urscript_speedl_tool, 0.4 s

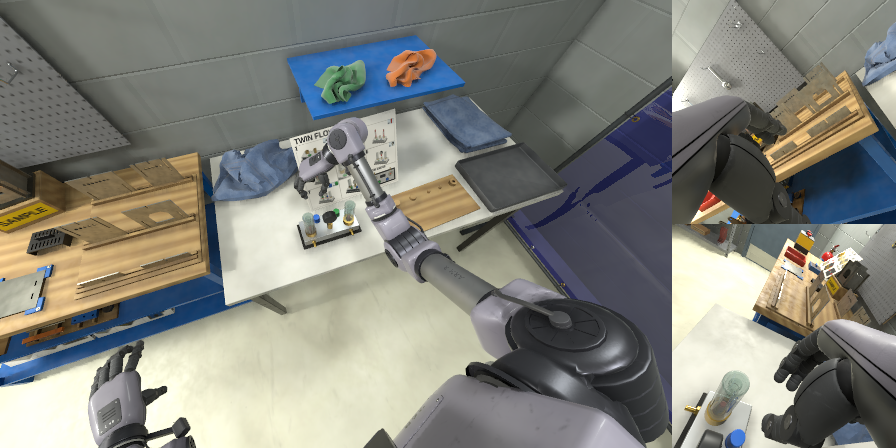R -72 582 418, -5 99 -11, -99 -7 -15, 34, tips 15 23 124, 23 71 125, 5 71 125, -11 40 66, -27 38 59. L -422 598 -54, -35 88 33, 49 47 -73, 96, tips 15 12 123, 26 -105 124, 5 -106 125, -16 -106 122, -40 -102 103. Base. Head -39 62. Camera 1614, 0 88 47, 100 0 0

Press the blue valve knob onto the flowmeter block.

halt
